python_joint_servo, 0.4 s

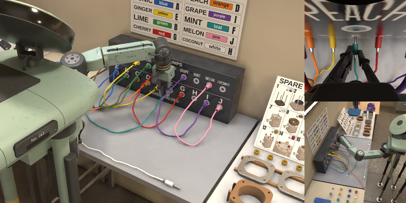R joints -40 104 85 84 -94 -87 -45, 850 -28 88, 24 0 -97, 0 -100 0, 14. Torso joints 618. Base. Camera -423 -712 923, 73 43 -52, 53 -85 4
arm.servo_j([-0.703, 1.818, 1.482, 1.461, -1.637, -1.513, -0.777])
arm.gripper.move(0.014)
torso.move(0.618)
base.move(0.000, 0.000, 0.000)

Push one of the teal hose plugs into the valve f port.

arm.servo_j([-0.675, 1.810, 1.488, 1.408, -1.625, -1.510, -0.751])
arm.gripper.move(0.000)
